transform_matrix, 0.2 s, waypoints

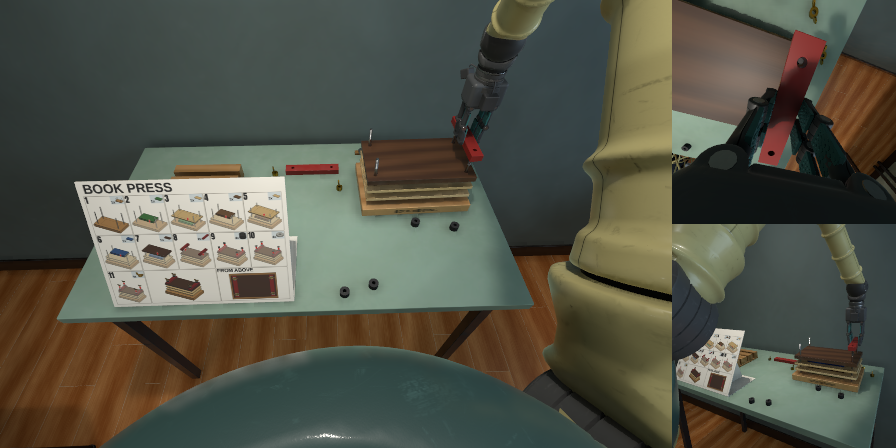R 726 -529 206, 0 0 -100, -19 -98 0, 29. Head -14 52. Camera 123 -19 722, 60 -15 -78, -25 -97 0
matrix: 0.981 -0.193 0.002 0.726 -0.193 -0.981 -0.004 -0.529 0.003 0.003 -1.000 0.206; gripper: 0.029
head: -0.251 0.902

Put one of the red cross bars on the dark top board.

matrix: 0.981 -0.194 0.002 0.726 -0.194 -0.981 -0.003 -0.529 0.003 0.003 -1.000 0.202; gripper: 0.000
